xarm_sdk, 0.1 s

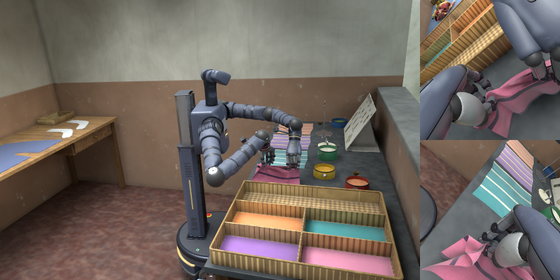R 350 -220 866, 0 1 -100, 16 99 1, 0, tips 14 39 124, 26 48 125, 4 50 125, -13 47 121, -28 49 109. L 485 -250 865, -1 -2 -100, 16 99 -2, 0, tips 19 -51 118, 20 -73 124, 4 -43 124, -12 -54 122, -27 -86 110. Base. Camera 405 -1879 1630, -19 92 -34, 98 17 -8
right.set_servo_cartesian([350.1, -220.2, 866.1, 179.2, 0.2, 170.7])
right.set_gripper_position(0)
right.move_thumb(14.3, 39.4, 123.6)
right.move_index(26.2, 47.8, 125.0)
right.move_middle(3.8, 50.3, 125.4)
right.move_ring(-12.9, 47.5, 121.4)
right.move_little(-27.7, 49.3, 109.3)
left.set_servo_cartesian([485.0, -250.0, 865.4, -179.0, -0.2, 170.7])
left.set_gripper_position(0)
left.move_thumb(19.2, -51.4, 117.6)
left.move_index(20.2, -73.0, 124.4)
left.move_middle(4.0, -42.9, 123.7)
left.move_ring(-11.9, -54.3, 121.5)
left.move_little(-27.0, -85.6, 110.2)
base.move(0.0, 0.0, 0.0)

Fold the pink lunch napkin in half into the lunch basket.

right.set_servo_cartesian([350.4, -219.3, 889.0, 179.2, 0.1, 170.7])
right.move_thumb(17.7, 60.4, 114.8)
right.move_index(19.6, 36.4, 119.9)
right.move_middle(4.4, 44.3, 122.4)
right.move_ring(-12.9, 47.3, 121.3)
right.move_little(-27.6, 49.9, 109.3)
left.set_servo_cartesian([485.6, -249.7, 889.4, -179.1, -0.2, 170.7])
left.move_thumb(17.3, -53.2, 116.8)
left.move_index(20.2, -73.1, 124.4)
left.move_middle(4.4, -39.8, 121.9)
left.move_ring(-12.0, -54.0, 121.5)
left.move_little(-27.7, -89.5, 109.4)
